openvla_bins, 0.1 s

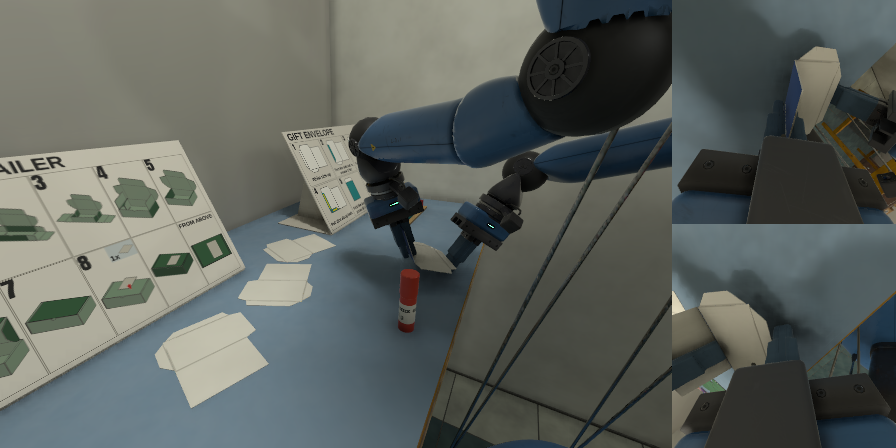R 234 81 631, -53 80 27, 85 48 23, 0. L 141 49 603, 36 87 34, 93 -35 -8, 4. Base. Camera 321, -2 -94 -35

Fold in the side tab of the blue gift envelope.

128 128 128 128 128 128 3 128 133 130 127 124 139 0 128 128 128
